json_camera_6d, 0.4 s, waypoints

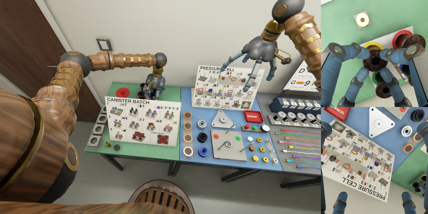R 424 -169 700, 0 57 82, -95 -25 18, 195, tips 0 -110 179, 109 0 179, 0 109 179, -109 0 179. L -53 -93 1008, -18 61 77, -93 16 -34, 38, tips 0 28 178, 29 3 176, 0 -30 177, -30 0 176. Base. Camera 1715, 0 -57 -82
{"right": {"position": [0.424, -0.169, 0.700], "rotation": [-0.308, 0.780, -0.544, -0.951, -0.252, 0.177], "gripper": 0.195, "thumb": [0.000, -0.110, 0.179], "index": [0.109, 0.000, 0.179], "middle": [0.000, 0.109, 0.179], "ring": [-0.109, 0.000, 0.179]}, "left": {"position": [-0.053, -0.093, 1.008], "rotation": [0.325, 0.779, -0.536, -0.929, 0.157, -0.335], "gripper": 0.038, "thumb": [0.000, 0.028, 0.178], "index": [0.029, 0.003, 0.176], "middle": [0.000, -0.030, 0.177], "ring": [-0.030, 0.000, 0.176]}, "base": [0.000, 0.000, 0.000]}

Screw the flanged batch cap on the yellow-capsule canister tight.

{"right": {"position": [0.425, -0.169, 0.700], "rotation": [-0.308, 0.780, -0.545, -0.951, -0.252, 0.177], "gripper": 0.195, "thumb": [0.000, -0.110, 0.179], "index": [0.109, 0.000, 0.179], "middle": [0.000, 0.109, 0.179], "ring": [-0.109, 0.000, 0.179]}, "left": {"position": [-0.062, -0.077, 1.022], "rotation": [0.324, 0.777, -0.540, -0.930, 0.155, -0.334], "gripper": 0.023, "thumb": [0.000, 0.007, 0.166], "index": [0.000, 0.000, 0.160], "middle": [0.000, 0.000, 0.160], "ring": [-0.001, 0.000, 0.161]}, "base": [0.000, 0.000, -0.001]}
